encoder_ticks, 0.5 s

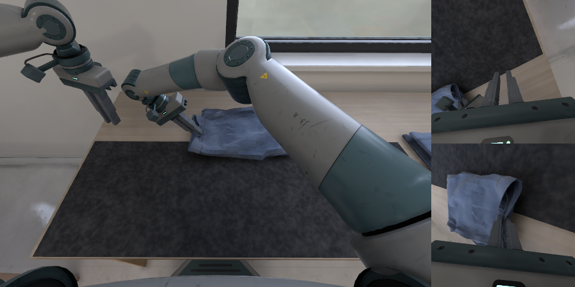R joints 94 -21 -118 57 -81 104 -107, 593 74 41, 0 -61 -79, 0 79 -61, 7. L joints 106 58 -97 116 100 -92 38, 527 319 171, 0 0 -100, 35 94 0, 16. Torso joints 636. Base. Head 0 52. Camera 131 3 555, 62 0 -79, 0 -100 0
3117,1814,706,2691,1124,3233,832,7,3250,2706,941,3371,3184,1005,2479,16,636,0,0,2048,2049,2635

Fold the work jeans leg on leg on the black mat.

3122,1822,718,2699,1127,3221,834,22,3250,2706,941,3371,3184,1005,2479,16,636,0,0,2048,2049,2635
